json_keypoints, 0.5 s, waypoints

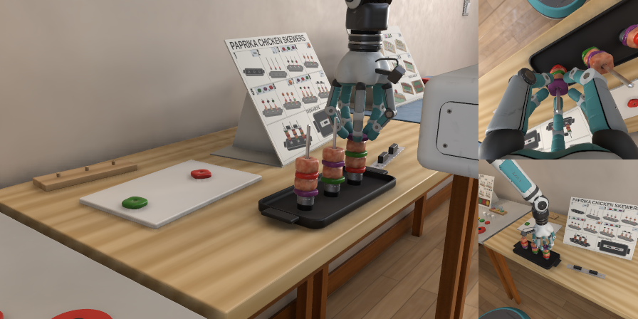R 436 -240 111, 0 0 -100, 99 10 0, 36, tips 0 -26 147, 26 -9 147, 16 21 146, -15 21 147, -25 -8 147. Base. Camera 17 628 334, 61 -74 -29, -77 -63 0
{"arm": {"points": [435.4, -239.5, 230.8, 407.9, -242.6, 110.8, 463.6, -236.9, 110.9], "thumb": [0.0, -25.5, 146.6], "index": [26.1, -8.6, 147.0], "middle": [15.7, 21.0, 146.4], "ring": [-15.4, 21.3, 146.8], "little": [-24.6, -8.0, 146.6]}, "base": [0.0, 0.0, 0.000]}

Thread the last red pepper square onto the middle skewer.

{"arm": {"points": [435.2, -239.7, 235.0, 403.6, -243.2, 114.9, 467.6, -236.8, 115.1], "thumb": [0.0, -30.1, 146.6], "index": [28.9, -9.7, 147.0], "middle": [18.1, 24.4, 146.4], "ring": [-17.8, 24.6, 146.8], "little": [-28.5, -9.6, 146.6]}, "base": [-0.2, 0.1, 0.000]}
